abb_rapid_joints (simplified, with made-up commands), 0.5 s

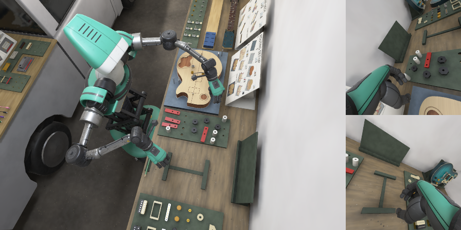R joints 114 92 -85 119 71 -86 51, 449 -412 210, 0 0 -100, 91 -42 0, 28, tips 15 25 124, 21 68 125, 4 69 125, -12 69 122, -27 71 109. L joints 99 18 -80 59 92 -63 -11, 654 12 149, 0 0 -100, -64 77 0, 30, tips 15 -24 125, 24 -69 125, 6 -70 125, -10 -40 66, -21 -39 59. Torso joints 232. Base. Camera 650 -658 1303, -16 40 -90, 97 22 -8
T_ROB_R: MoveAbsJ [114.3,91.5,-85.1,119.3,71.5,-85.8,50.7], v10, fine, tool0;
T_ROB_R: g_MoveTo 27.9;
T_ROB_R: Set_thumb [15.2,25.5,124.1];
T_ROB_R: Set_index [21.3,68.1,125.4];
T_ROB_R: Set_middle [4.2,68.7,125.1];
T_ROB_R: Set_ring [-12.2,69.2,121.5];
T_ROB_R: Set_little [-27.1,71.1,108.7];
T_ROB_L: MoveAbsJ [98.5,18.3,-79.7,58.8,91.7,-62.8,-10.8], v10, fine, tool0;
T_ROB_L: g_MoveTo 30.0;
T_ROB_L: Set_thumb [15.0,-24.2,124.5];
T_ROB_L: Set_index [23.7,-69.0,125.1];
T_ROB_L: Set_middle [6.5,-69.6,125.4];
T_ROB_L: Set_ring [-10.2,-40.5,66.0];
T_ROB_L: Set_little [-21.1,-38.6,59.2];
Set_torso [232.5];
Set_base [0.0,0.0,0.0];

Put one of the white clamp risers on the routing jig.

T_ROB_R: MoveAbsJ [114.6,91.7,-84.8,120.4,71.3,-86.4,51.3], v200, fine, tool0;
T_ROB_R: g_MoveTo 28.1;
T_ROB_R: Set_thumb [15.2,25.4,124.9];
T_ROB_R: Set_index [20.5,68.2,125.4];
T_ROB_R: Set_middle [4.4,68.8,124.9];
T_ROB_R: Set_ring [-12.2,69.8,121.6];
T_ROB_R: Set_little [-27.6,71.6,108.7];
T_ROB_L: MoveAbsJ [98.5,19.4,-79.7,60.5,91.6,-62.8,-10.3], v200, fine, tool0;
T_ROB_L: g_MoveTo 30.3;
T_ROB_L: Set_thumb [14.9,-24.5,124.5];
T_ROB_L: Set_index [23.7,-69.6,125.1];
T_ROB_L: Set_ring [-10.3,-40.4,65.4];
T_ROB_L: Set_little [-20.7,-38.7,59.3];
Set_base [54.6,-51.2,-0.1];
